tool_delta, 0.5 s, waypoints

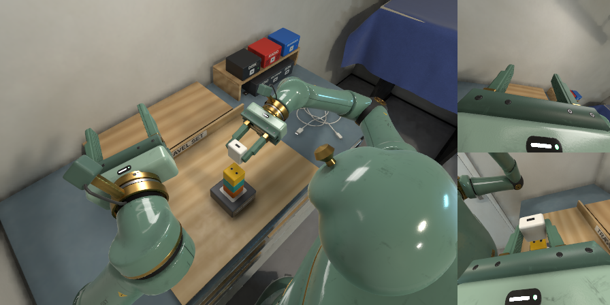R 30 505 389, -67 32 -67, -70 0 71, 43. L -168 299 279, -42 0 91, 88 -22 41, 77. Base. Camera 737, 1 80 60, 100 -1 0

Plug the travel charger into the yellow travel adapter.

R494495516497500501490 L500500500 B500500500
